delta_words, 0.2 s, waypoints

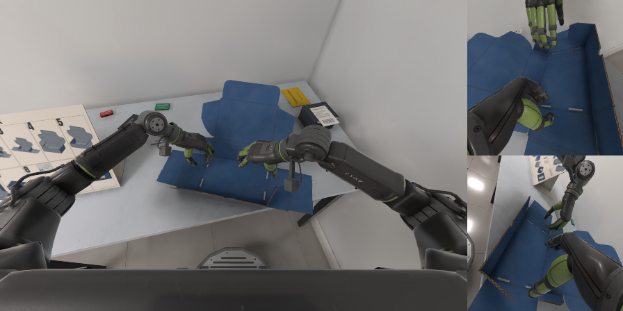R 77 504 297, 2 99 13, -93 -3 36, 96, tips 15 -12 123, 21 102 125, 4 106 126, -12 106 122, -28 105 102. L -121 559 360, 3 99 -14, -94 -2 -34, 29, tips 15 -25 123, 21 -69 125, 4 -71 125, -13 -73 122, -27 -75 109. Base. Head 0 55. Camera 1417, 0 82 57, 100 0 0

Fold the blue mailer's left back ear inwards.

R left 28 down 23 away 9 ccw 1 tipright 2t500500500i500504499m500500500r500500500l500500500 L left 20 up 1 away 12 tipnear 4 ccw 7 tipright 2 open 6t500504501i500496501m500499501r500500500l500500500 B500500500
